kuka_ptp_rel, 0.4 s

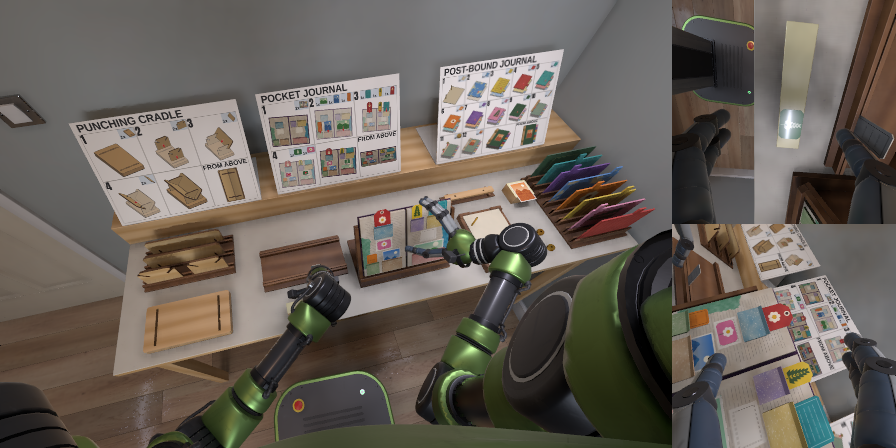R joints 44 -6 113 48 -114 -52, 463 -296 1035, 75 63 -19, 41 -24 88, 126, tips 0 -74 146, 12 73 147, -12 73 147. L joints -49 -8 109 -32 -77 -127, 366 -27 884, 0 0 -100, 100 6 0, 117, tips 0 68 146, 12 -66 147, -12 -67 147. Torso joints 712. Base. Camera 100 -14 1704, 52 -9 -85, -18 -98 0

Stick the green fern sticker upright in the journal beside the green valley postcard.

R: GRIP(125.7)
L: PTP_REL {A1 0.85, A2 0.49, A3 -1.41, A4 0.21, A5 1.23, A6 -0.24}
L: GRIP(82.7)
L: SET_thumb({thumb_x 0.0, thumb_y -14.0, thumb_z 0.3})
L: SET_index({index_x 0.0, index_y 14.1, index_z 0.2})
L: SET_middle({middle_x 0.0, middle_y 14.2, middle_z 0.3})
